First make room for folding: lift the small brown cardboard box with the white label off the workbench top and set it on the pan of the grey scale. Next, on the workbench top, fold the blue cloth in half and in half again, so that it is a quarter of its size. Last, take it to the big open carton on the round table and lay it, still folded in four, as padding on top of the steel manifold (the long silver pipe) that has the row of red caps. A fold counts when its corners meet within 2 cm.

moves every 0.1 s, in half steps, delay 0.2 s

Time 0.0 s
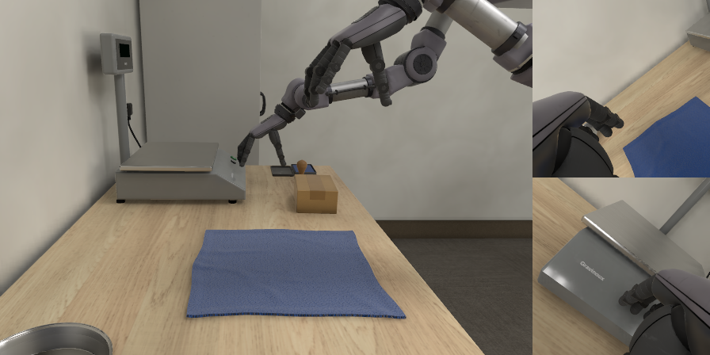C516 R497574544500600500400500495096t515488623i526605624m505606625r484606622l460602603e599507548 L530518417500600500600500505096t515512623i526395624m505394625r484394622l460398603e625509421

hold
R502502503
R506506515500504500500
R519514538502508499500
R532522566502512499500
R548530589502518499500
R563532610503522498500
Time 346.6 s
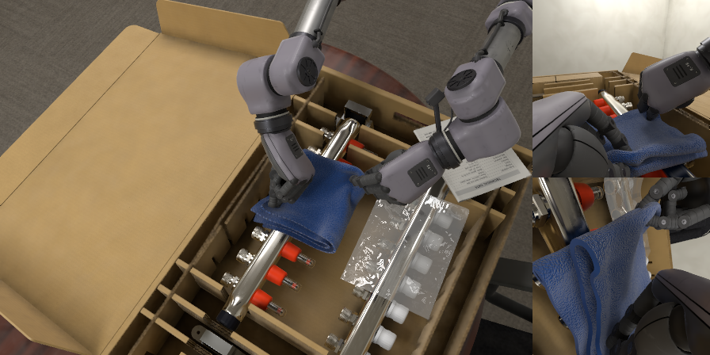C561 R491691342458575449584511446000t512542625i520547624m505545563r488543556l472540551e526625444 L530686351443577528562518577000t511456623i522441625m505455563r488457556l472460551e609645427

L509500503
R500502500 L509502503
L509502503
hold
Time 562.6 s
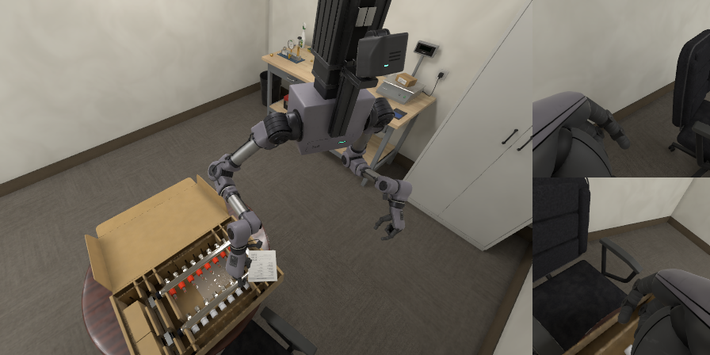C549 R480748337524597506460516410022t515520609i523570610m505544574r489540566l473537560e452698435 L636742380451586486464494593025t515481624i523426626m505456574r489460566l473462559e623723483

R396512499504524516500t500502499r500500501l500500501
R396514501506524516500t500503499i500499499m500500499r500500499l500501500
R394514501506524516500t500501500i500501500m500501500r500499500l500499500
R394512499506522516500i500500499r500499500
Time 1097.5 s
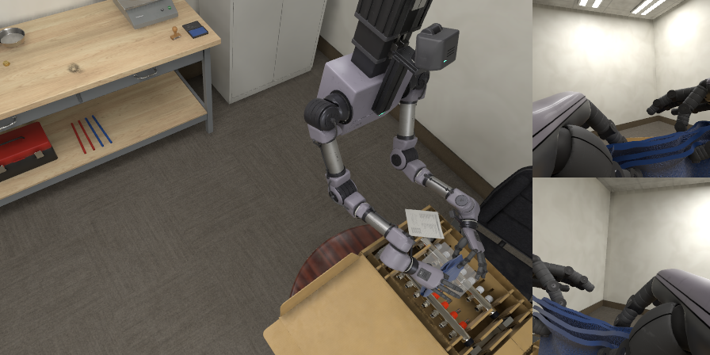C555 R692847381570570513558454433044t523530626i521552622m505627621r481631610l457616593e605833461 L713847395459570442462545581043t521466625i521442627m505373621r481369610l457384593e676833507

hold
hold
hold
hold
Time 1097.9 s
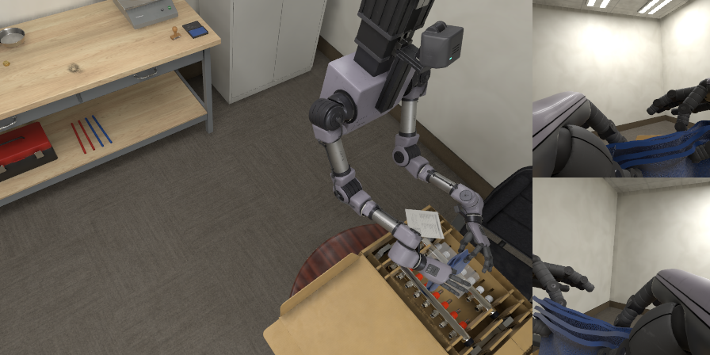C555 R699847385570570515560454435044t523530626i521552622m505627621r481631610l457616593e609833462 L719847400461570441460545580043t521466625i521442627m505373621r481369610l457384593e679833511

hold
hold
hold
hold
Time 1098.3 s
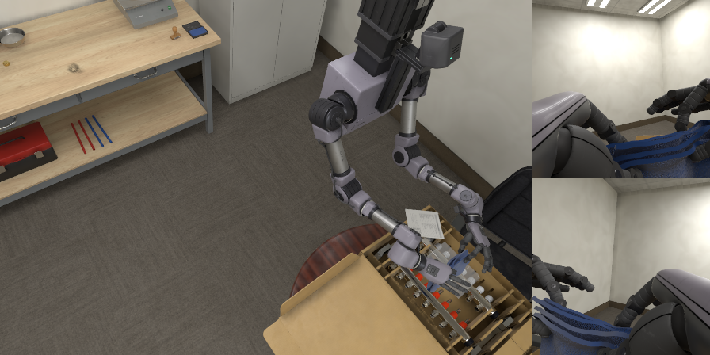C555 R698847385570570515560454435044t523530626i521552622m505627621r481631610l457616593e609833462 L718847399461570441460545580043t521466625i521442627m505373621r481369610l457384593e679833510

hold
hold
hold
R500502500 L500502500
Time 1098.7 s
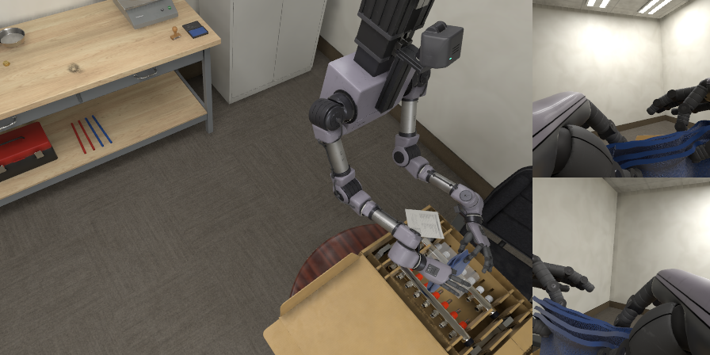C555 R698847385570570515560454435044t523530626i521552622m505627621r481631610l457616593e609833462 L718847399461570441460545580043t521466625i521442627m505373621r481369610l457384593e679833510

R500510500e500510500 L500510500e500510500
R500526500e500526500 L500526500e500526500
R500542500e500540500 L500542500e500540500
R500552500e498546500 L500554500e500546502
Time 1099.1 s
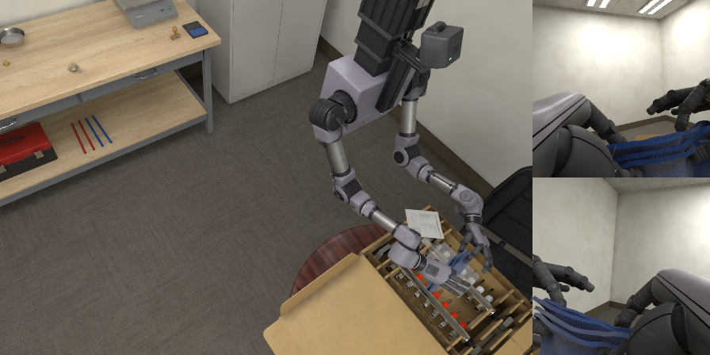C555 R698848385570570515560454435044t523530626i521552622m505627621r481631610l457616593e609833462 L718848399461570441460545580043t521466625i521442627m505373621r481369610l457384593e679833511

R500554500e498546500 L500554500e500546502
R500548500e498544500 L500548500e500546502
R500544500e500544500 L500542500e500544500
R500544500e500544500 L500544500e500544500
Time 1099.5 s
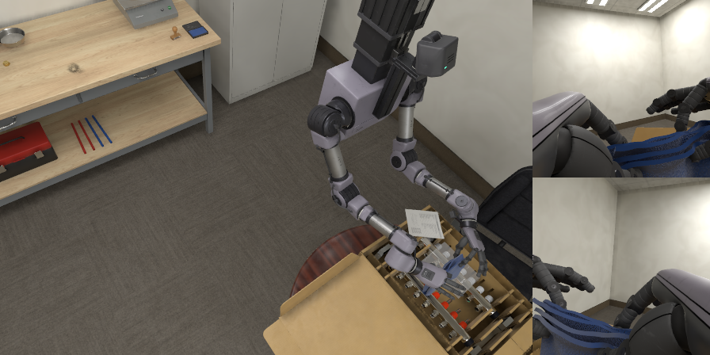C555 R698858385570570515560454435044t523530626i521552622m505627621r481631610l457616593e608842462 L718858399461570441460545580043t521466625i521442627m505373621r481369610l457384593e679842511

R500542500e500544500 L500542500e500544500
R500542500e500544500 L500544500e500544500
R500540500e500544500 L500540500e500544500
R500530500e502542500 L500530500e500542498
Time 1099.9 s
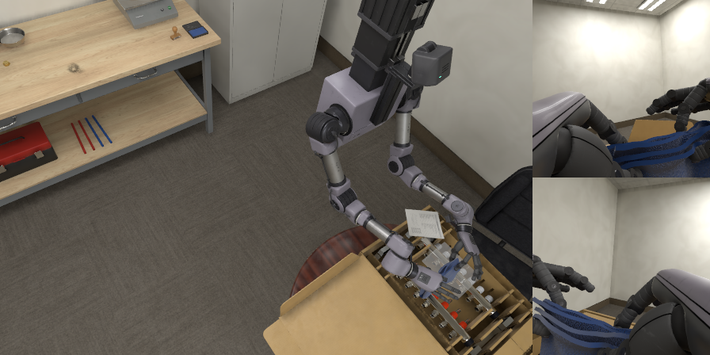C555 R698867385570570515560454435044t523530626i521552622m505627621r481631610l457616593e608851462 L718867399461570441460545580043t521466625i521442627m505373621r481369610l457384593e679851511

R500516500e502528500 L500514500e500526498
hold
hold
hold
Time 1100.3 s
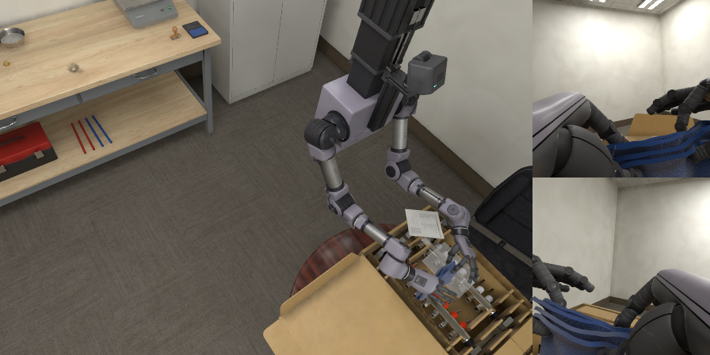C555 R698874385570570515560454435044t523530626i521552622m505627621r481631610l457616593e609859462 L718874400461570441460545580043t521466625i521442627m505373621r481369610l457384593e679859511

hold
hold
hold
hold
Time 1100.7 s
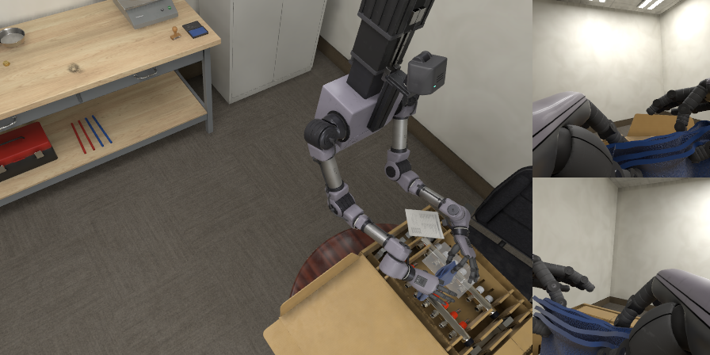C555 R698873385570570515560454435044t523530626i521552622m505627621r481631610l457616593e609859462 L718873399461570441460545580043t521466625i521442627m505373621r481369610l457384593e679859510

hold
hold
hold
hold
R511502485 L511502487
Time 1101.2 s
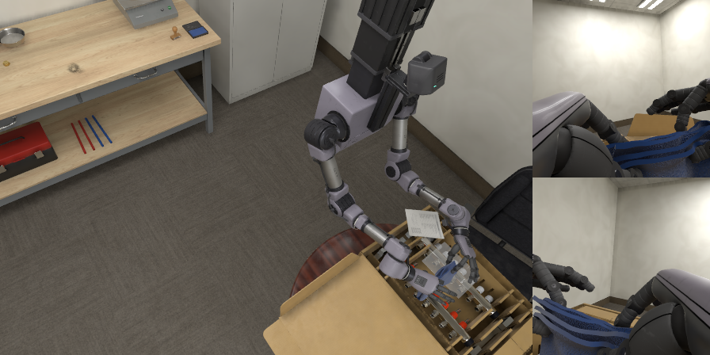C555 R698874385570570515560454435044t523530626i521552622m505627621r481631610l457616593e609859462 L718873399461570441460545580043t521466625i521442627m505373621r481369610l457384593e679859510

R521504472500502502500 L521506472
R530504461i500495498 L530506463502498500500
R528504463 L529504465
R525506465500502502500 L527508467
